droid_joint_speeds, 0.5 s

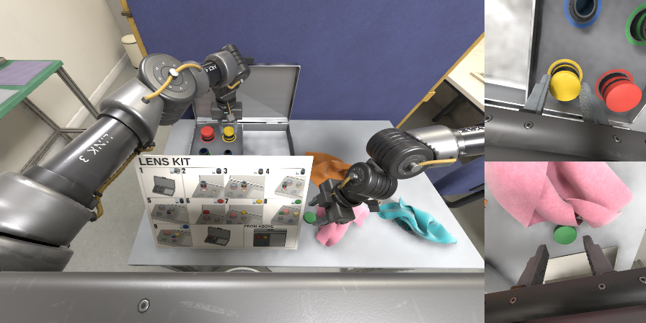R joints 92 49 -117 141 -55 -18 83, 327 -226 45, 0 28 -96, -100 0 0, 52. L joints 92 -13 -128 31 -70 34 139, 661 57 73, 0 0 -100, 1 100 0, 43. Torso joints 716. Base. Head 0 54. Camera 123 0 602, 58 0 -81, 0 -100 0

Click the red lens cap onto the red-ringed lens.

[-0.13, -0.03, 0.00, -0.09, 0.05, -0.08, -0.09, 0.53, -0.05, -0.03, -0.07, -0.07, 0.04, 0.04, 0.00, 0.70, 0.000, 0.000, 0.000, 0.000, 0.00, 0.00]
